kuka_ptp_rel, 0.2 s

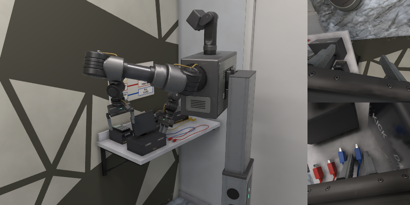R joints 71 51 -119 99 -24 -7 -117, 466 -284 19, 17 40 -90, 92 -40 0, 24. L joints 110 42 -117 126 -56 3 134, 444 213 267, 5 -24 -97, 63 76 -15, 110. Torso joints 894. Base. Camera -385 1411 784, 45 -85 -27, -89 -46 -3

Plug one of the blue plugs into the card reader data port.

R: PTP_REL {A1 -0.25, A2 0.00, A3 -0.01, A4 -0.09, A5 0.28, A6 -0.03, A7 -0.17}
R: GRIP(33.8)
L: PTP_REL {A1 0.07, A2 -0.20, A3 0.07, A4 0.20, A5 -0.05, A6 -0.09, A7 0.38}
